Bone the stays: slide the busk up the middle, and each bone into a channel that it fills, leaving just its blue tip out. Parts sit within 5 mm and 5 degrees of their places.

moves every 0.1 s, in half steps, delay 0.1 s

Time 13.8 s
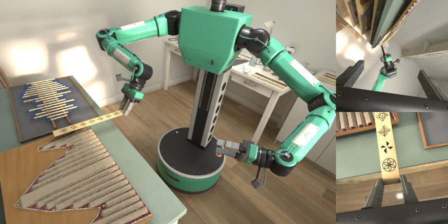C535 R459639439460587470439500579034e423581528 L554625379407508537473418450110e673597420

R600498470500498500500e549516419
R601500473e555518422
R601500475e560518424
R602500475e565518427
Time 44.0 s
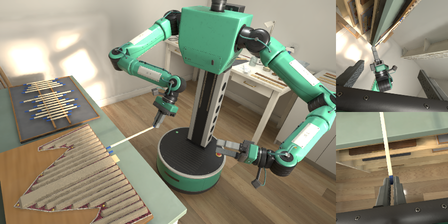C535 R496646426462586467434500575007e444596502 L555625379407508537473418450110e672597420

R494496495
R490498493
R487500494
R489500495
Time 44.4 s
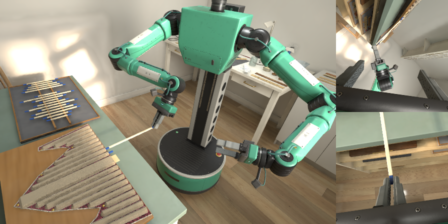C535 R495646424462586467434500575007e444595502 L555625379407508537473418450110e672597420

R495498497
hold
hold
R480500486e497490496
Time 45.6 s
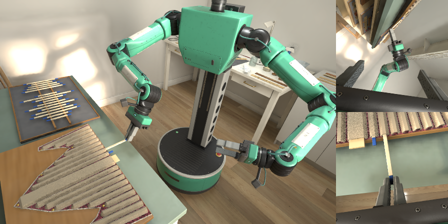C535 R467646400462587467435500576007e443589500 L555625379407508537473418450110e673597420

R427500439e524492474
R445500456e520492476
R467500476e514496484
R486500491
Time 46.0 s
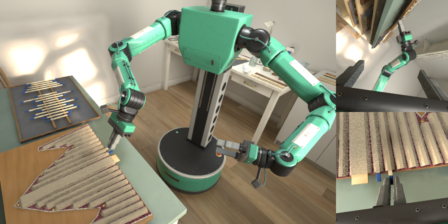C535 R453646388462586467435500576007e446586495 L555625379407508537473418450110e673597420

R496500500
hold
hold
R499500502499500502514
R499500502499500502508
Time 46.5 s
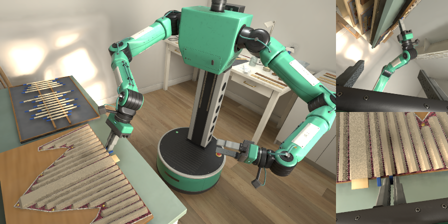C535 R452646387462586467434500576007e447586494 L555625379407508537473418450110e673597420

hold
hold
hold
R501498503
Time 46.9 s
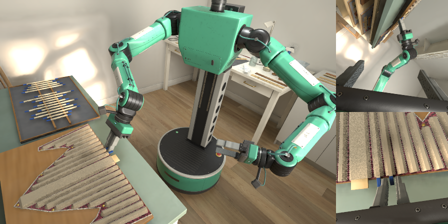C535 R452646387461586467434499576015e447586494 L554625379407508537473418450110e673597420

R504488506
R510468511
R500460529
R475468552
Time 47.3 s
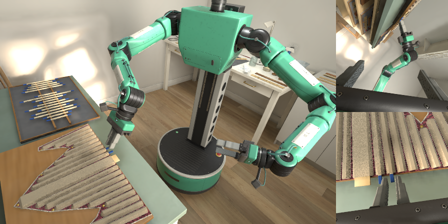C535 R453642388461586466434500575015e446585495 L555625379407508537473418450110e673597420

R451478572501502498500
R437484585e438492575
R432492587e440490580
R429496586e445492583
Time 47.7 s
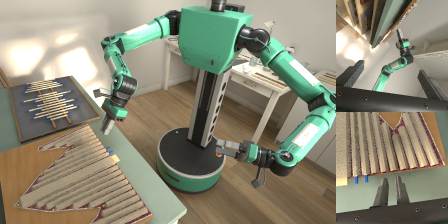C535 R442638404461586467435500576015e434583508 L554625379407508537473418450110e673597420

R429500584500502500500e454500582
R434500584e460496581
R435500586
R430500587
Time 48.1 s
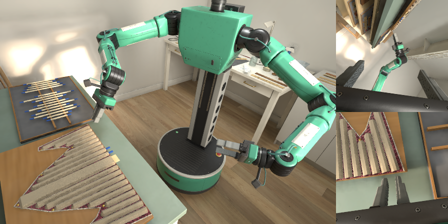C535 R428638422461586467436500576015e423582527 L555625379407508537473418450110e673597420

R429500586501502498500
R430500587e477486586
R432498587500502500500e480482588
R433496590e486484586
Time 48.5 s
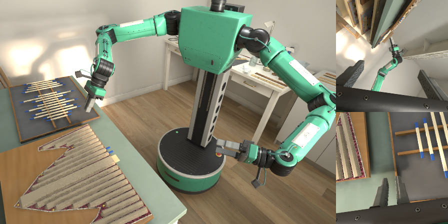C535 R412638441461586468436500577015e417580547 L554625379407508537473418450110e673597420

R438500588e491486584
R436502589
R437502587500502500500
R440500585
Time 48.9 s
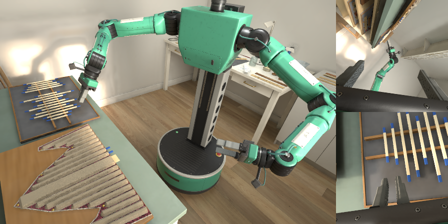C535 R398638460461586468437500577015e414576567 L554625379407508537473418450110e673597420

R440500585
R439502586
R437502587501502498500e510478567
R435502586e511474561
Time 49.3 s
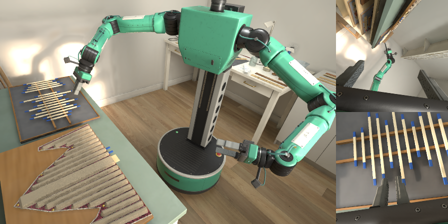C535 R387639476461586468437500578015e416573585 L554625379407508537473418450110e672597420

R433500586500502500500
R433498586
R434500584
R433504586500502500500
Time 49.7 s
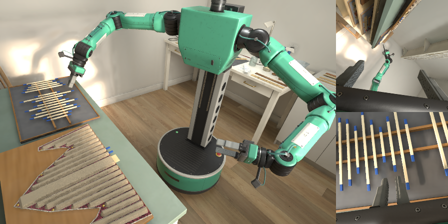C535 R370639497461587469438500579015e419568598 L554625379407508537473418450110e672598420

R435508586
R438514584
R445516574
R455518558502502501500
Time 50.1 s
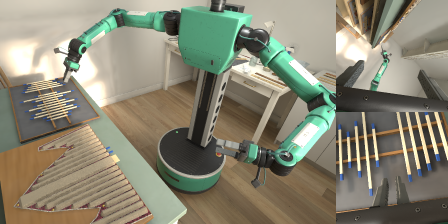C535 R356642515461587469439500579015e423566607 L554625379407508537473418450110e672598420

R469514538
hold
R500498504
R502496501
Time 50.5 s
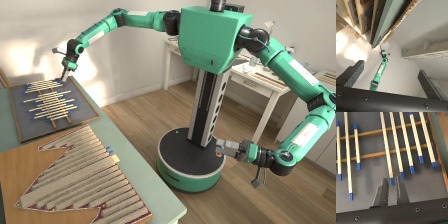C535 R350645521460587470439500580015e424566609 L554625379407508537473418450110e672598420

hold
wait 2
R504498500
R505498498
hold
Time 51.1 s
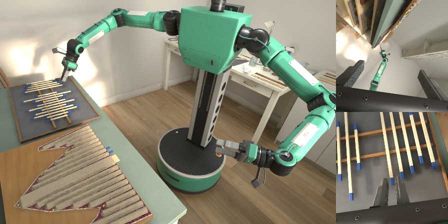C535 R351644521460587470439500580015e424566609 L554625379407508537473418450110e672598420

hold
hold
R505510503
R507524503
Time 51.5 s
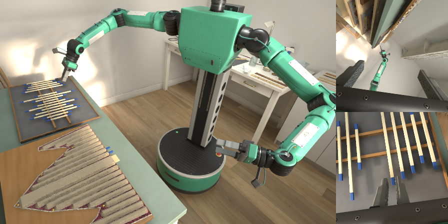C535 R351645521460587470440500580015e424566609 L554625379407508537473418450110e672598420

R505530503
R503528504
R503518504
R504508502
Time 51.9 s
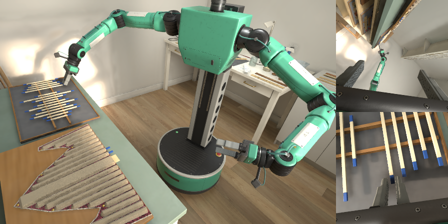C535 R352651521460587470440500580015e423567608 L554625379407508537473418450110e672598420

hold
hold
R502498501500500500485
hold
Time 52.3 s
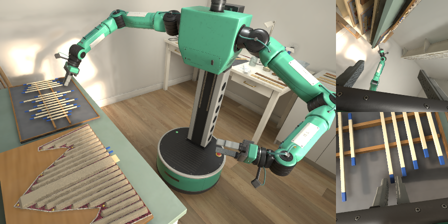C535 R352652521460587470440500580014e423568608 L554625379407508537473418450110e672598420

hold
hold
R502496501
R502482501
R504466500
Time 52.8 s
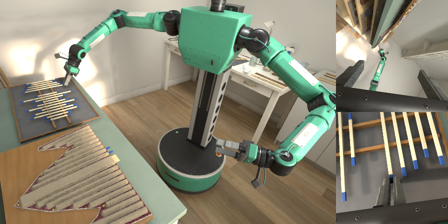C535 R352652521460587470439500580007e423568608 L554625379407508537473418450110e672598420

R521446488
R540436472
R564450459
R580472447498498499500
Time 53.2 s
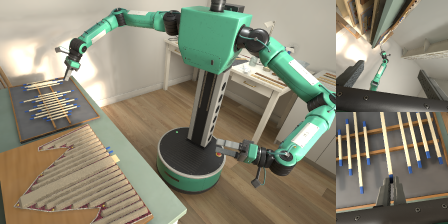C535 R358641517460587470440499580007e424565610 L554625379407508537473418450110e672598420

R586490444e492498485
R586498444500498500500
R590498441
R594500441500498500500
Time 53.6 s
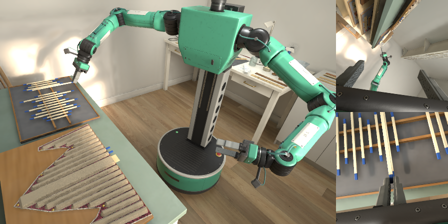C535 R376639505460587470439500579007e423565608 L554625379407508537473418450110e672597420

R593498438
R591500439500498500500
R588502440
R589502443500498500500e482518440
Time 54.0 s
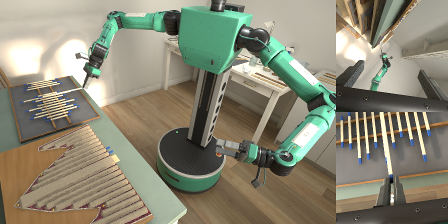C535 R396639491460587469438499578007e420569600 L554625379407508537473418450110e672597420

R588500444
R585496443500498500500
R586498439
R591498434498498499500
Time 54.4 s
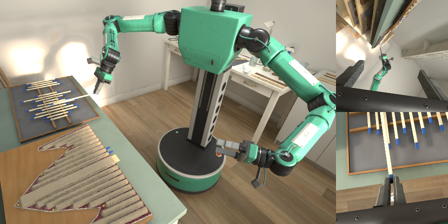C535 R415639478461587469437499578007e416574587 L554625379407508537473418450110e672597420

R593498438e494528409
R594498441500496500500e499526404
R589500443e504526402
R585500443e510530403
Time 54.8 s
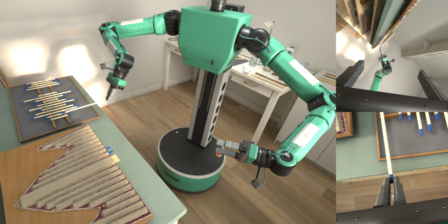C535 R435639464462587468435500576007e415580568 L554625379407508537473418450110e672597420

R586500445e515528403
R591502448500498500500e518526405
R591500448e526524402
R593498444498498499500e534524399
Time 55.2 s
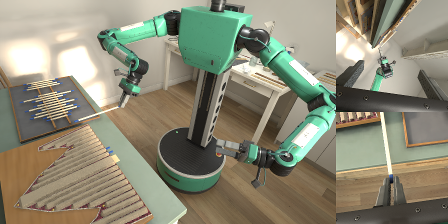C535 R454639452462587468435500576007e418586547 L554625379407508537473418450110e672598420

R594500442e542524398
R590500441500498500500e547522401
R590502441e552516403
R587502442
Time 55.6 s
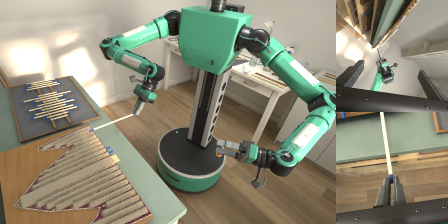C535 R474640439462587467434500575007e427591524 L555625379407508537473418450110e673598420

R575502449498498499500
R560502462
R532510480
R504520495
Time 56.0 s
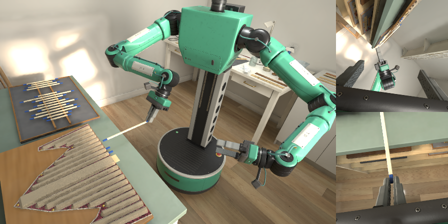C535 R489641428463587467433500575007e438594508 L555625379407508537473418450110e673597420

R493524501
R494520504
R498510504
hold
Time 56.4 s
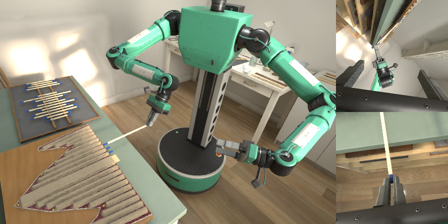C535 R489646428463587467433500575007e440597508 L554625379407508537473418450110e673597420

R499498502
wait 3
R498498504
hold
hold
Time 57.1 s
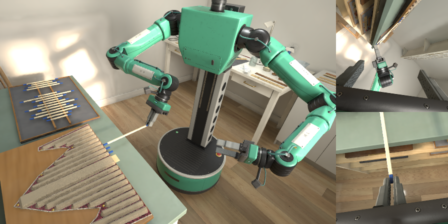C535 R488646428463587466433500574007e439597508 L555625379407508537473418450110e673597420

hold
R499498502
R498498499
R495498497e498490495
R491498496e498488495
R490498493e501498498
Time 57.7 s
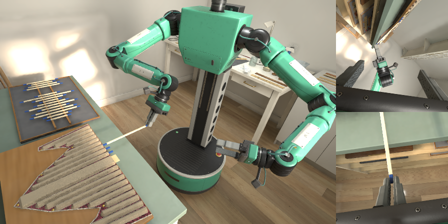C535 R488646427463586466433500574007e439596508 L555625379407508537473418450110e673597420

R490498493e501498498
R495498497e501498498
hold
hold
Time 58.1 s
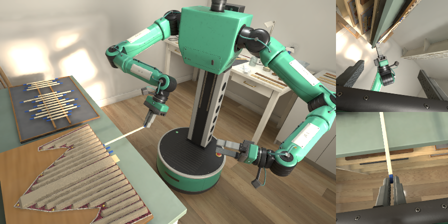C535 R486646426463587467433500574007e439595508 L555625379407508537473418450110e673597420

hold
R481498484
R459500465
R442502450
R432500442e500486491
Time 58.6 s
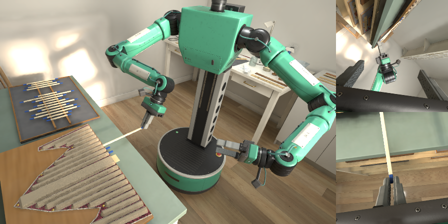C535 R482646422463587467433500574007e439595508 L555625379407508537473418450110e672597420

R429498440e500478487
R425500438
R427500439
R430502438
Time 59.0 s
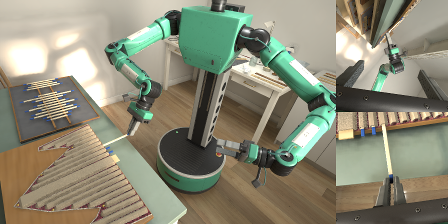C535 R468646409463587467433500575007e439591506 L555625379407508537473418450110e672597420

R427504439
R432506443
R448506460e515490478
R470504479
